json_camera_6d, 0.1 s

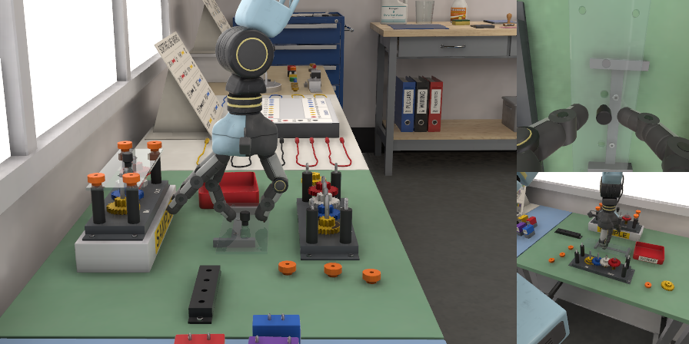R -23 66 1298, 0 96 27, -100 0 3, 32, tips 0 -29 176, 30 124 157, 0 27 178, -30 124 157. Base. Camera 462, -1 -96 -27
{"arm": {"position": [-0.023, 0.066, 1.298], "rotation": [-0.031, 0.266, -0.964, -1.000, -0.005, 0.031], "gripper": 0.032, "thumb": [0.000, -0.029, 0.176], "index": [0.030, 0.124, 0.157], "middle": [0.000, 0.027, 0.178], "ring": [-0.030, 0.124, 0.157]}, "base": [0.000, 0.000, 0.000]}

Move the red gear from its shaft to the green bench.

{"arm": {"position": [-0.023, 0.029, 1.287], "rotation": [-0.031, 0.266, -0.964, -1.000, -0.006, 0.031], "gripper": 0.042, "thumb": [0.000, -0.034, 0.176], "index": [0.030, 0.125, 0.157], "middle": [0.000, 0.032, 0.178], "ring": [-0.030, 0.124, 0.158]}, "base": [0.000, 0.000, 0.000]}
